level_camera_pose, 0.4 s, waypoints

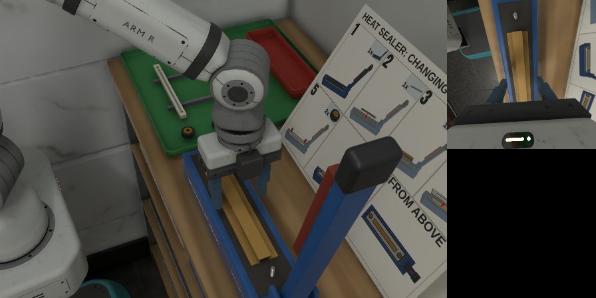R 18 608 518, 0 100 0, 93 0 36, 63. Base. Camera 717, -1 70 71, 100 1 0
R504652380500600500593500536063 B500500500

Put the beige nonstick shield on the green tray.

R504659380500600500593500536033
